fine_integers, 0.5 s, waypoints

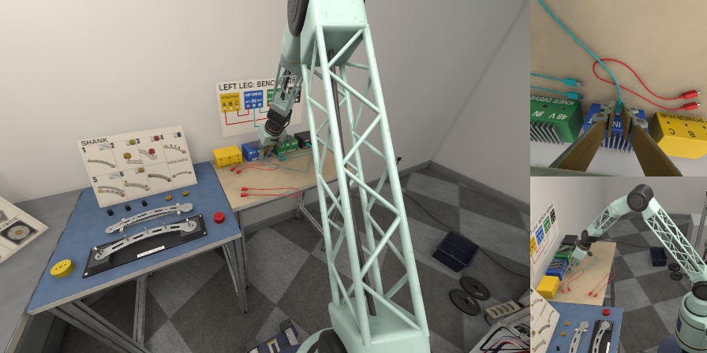R 951 -233 59, 51 0 -86, 0 100 0, 16. Base. Camera 59 173 614, 73 -34 -59, -42 -91 0
95115,-23297,5931,54,26018,-1,1578,0,0,0

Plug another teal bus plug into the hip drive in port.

96819,-23246,5975,60,25979,-1,0,-18,1,-3
